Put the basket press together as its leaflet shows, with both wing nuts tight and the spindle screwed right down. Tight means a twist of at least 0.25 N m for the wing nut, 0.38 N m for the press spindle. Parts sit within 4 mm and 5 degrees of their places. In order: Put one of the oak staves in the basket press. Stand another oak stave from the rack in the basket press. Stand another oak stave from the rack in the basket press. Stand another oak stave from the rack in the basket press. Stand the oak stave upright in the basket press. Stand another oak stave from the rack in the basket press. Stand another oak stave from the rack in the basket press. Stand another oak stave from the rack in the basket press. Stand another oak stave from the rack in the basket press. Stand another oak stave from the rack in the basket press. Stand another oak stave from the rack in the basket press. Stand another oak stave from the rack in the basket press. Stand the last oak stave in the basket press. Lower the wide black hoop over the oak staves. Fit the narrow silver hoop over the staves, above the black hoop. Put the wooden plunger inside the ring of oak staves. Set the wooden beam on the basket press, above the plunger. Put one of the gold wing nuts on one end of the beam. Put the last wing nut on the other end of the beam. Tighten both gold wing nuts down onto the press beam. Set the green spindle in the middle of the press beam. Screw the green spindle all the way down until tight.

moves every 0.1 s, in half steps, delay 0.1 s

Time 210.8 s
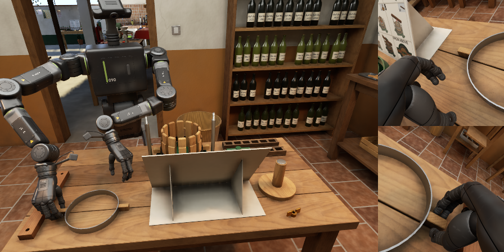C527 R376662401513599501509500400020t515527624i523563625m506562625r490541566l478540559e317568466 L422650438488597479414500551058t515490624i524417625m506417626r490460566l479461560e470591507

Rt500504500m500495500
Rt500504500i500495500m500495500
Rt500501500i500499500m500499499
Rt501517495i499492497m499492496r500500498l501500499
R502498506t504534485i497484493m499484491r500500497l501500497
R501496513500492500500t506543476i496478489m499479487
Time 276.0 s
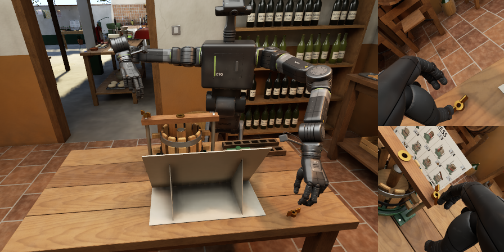C527 R438580493499600500550501414066t515506624i523587626m506587625r490540566l478539559e414553586 L591647397483598500500500600037t515479624i524427626m506428625r490460566l479461560e633569486

L502542499
L502512499
hold
hold
L498514505502494499500
L495532508501490497500
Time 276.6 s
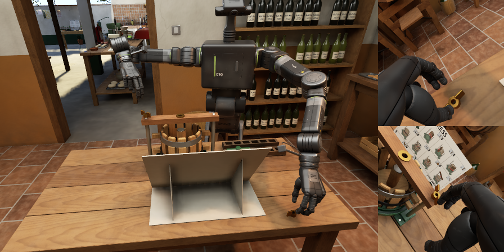C527 R438580493499600500550500414066t515506624i523587626m506587625r490540566l478539559e414554586 L591653397483598499499501600037t515479624i524427626m506428625r490460566l479461560e630573486

L495546508501492497500
L500542504500496500500
L501526502
L503508501
L503498501
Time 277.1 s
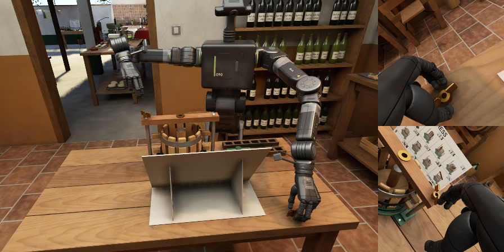C527 R438580493499600500550501414066t515506624i523587626m506587625r490540566l478539559e414554586 L590662398483599499495500600037t515479624i524427626m506428625r490460566l479461560e626578486

hold
Lt500497500i500504500m501502500
Lt500495500i500506500m501504500
L502500499i500506500m500504500
Lt500496500i500506500m500505500
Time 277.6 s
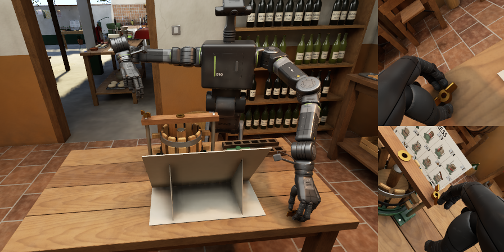C527 R438580493499600500550501414066t515506624i523587626m506587625r490540566l478539559e414553586 L590662398484599499494500600028t515475624i524433626m507431625r490460566l479461560e626579486

Lt500496500i500506500m500504500
Lt500496500i500506500m500504500
Lt500496500i500506500m500504500
Lt500496500i500506500m500504500
Lt500501500i499502499m500504500
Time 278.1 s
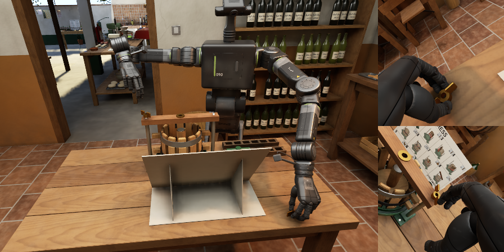C527 R438580493499600500550501414066t515506624i523587626m506587625r490540566l478539559e414554586 L590662398484599499494500600017t515471625i525440626m506437625r490460566l479461560e625579486

Lm500504500
Lm500505500
Lt500493499i500504500m500500499l500500499
L503494503t501485496i499507498m500502498r500499498l500500498
L503478503t501482495i499508498m499503498r500500497l501500497
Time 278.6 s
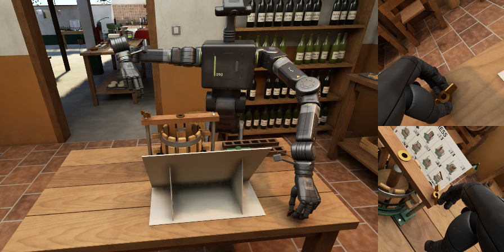C527 R438580493499600500550501414066t515506624i523587626m506587625r490540566l478539559e414554586 L590662398484599500495500600015t515470624i524442626m507440625r490460565l479461559e626579486

L503458501498500501500t502485496m499506498r500500497
L503448501i498509497r500500497l501500497
L503452501r500500497
L503470501t502485495i498510496m500507497r500500497l500500498
Lt502483495i498511496m500508497r500500497l500500498
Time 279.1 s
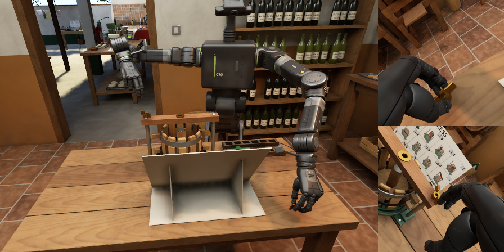C527 R438580494499600500550500414066t515506624i523587626m506587625r490540566l478539559e414554586 L590652398483599499494501600013t515469624i524442626m506440625r491460561l479461555e631572486

L501498502t502481494i498512496l500500498
Li498511496m500508496r500499497l500499498
hold
Ll500499499
Lt503481493r499499499l500499499
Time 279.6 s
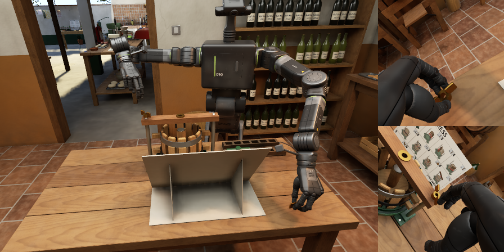C527 R438580493499600500550501414066t515506624i523587626m506587625r490540566l478539559e414554586 L590652398483599499495500600013t514469624i525442626m506440625r491459557l479460552e631572486

hold
hold
L492480529r500498499l500499499e522470502
L479460557
L473442579500498500500
